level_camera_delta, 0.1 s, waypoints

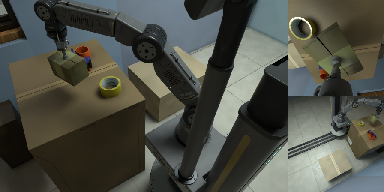R -310 495 690, 0 100 0, -82 0 -57, 0. Base. Camera 1410, 0 72 70, 100 0 0

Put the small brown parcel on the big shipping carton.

R501499500500500500500 B500540500
